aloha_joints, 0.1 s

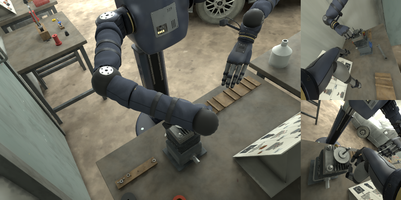R joints 92 30 -104 65 136 -96 -115, 520 -161 204, -6 5 -100, -84 54 8, 7, tips 18 32 104, 18 63 107, 7 43 73, -10 40 65, -21 38 58. L joints 84 57 -87 126 82 -43 9, 439 76 248, 3 -19 -98, -47 87 -18, 96, tips 15 14 122, 21 -109 123, 4 -109 124, -13 -109 121, -28 -107 100. Torso joints 701. Base. Camera 896 -456 894, -63 25 -74, 52 84 -16
[1.463, 0.992, -1.522, 2.192, 1.434, -0.744, 0.164, 1.00, 0.015, 0.014, 0.122, 0.021, -0.109, 0.123, 0.004, -0.109, 0.124, -0.013, -0.109, 0.121, -0.028, -0.107, 0.100, 1.607, 0.522, -1.817, 1.139, 2.367, -1.671, -1.999, 0.07, 0.018, 0.032, 0.104, 0.018, 0.063, 0.107, 0.007, 0.043, 0.073, -0.010, 0.040, 0.065, -0.021, 0.038, 0.058, 0.701, 0.000, 0.000, 0.000]

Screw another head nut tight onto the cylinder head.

[1.463, 0.992, -1.522, 2.191, 1.436, -0.744, 0.163, 1.00, 0.015, 0.015, 0.122, 0.021, -0.108, 0.123, 0.004, -0.109, 0.124, -0.013, -0.110, 0.121, -0.028, -0.107, 0.099, 1.597, 0.463, -1.815, 1.087, 2.315, -1.764, -2.123, 0.11, 0.019, 0.027, 0.108, 0.018, 0.064, 0.107, 0.007, 0.043, 0.074, -0.010, 0.040, 0.066, -0.022, 0.039, 0.059, 0.701, 0.000, 0.000, 0.000]
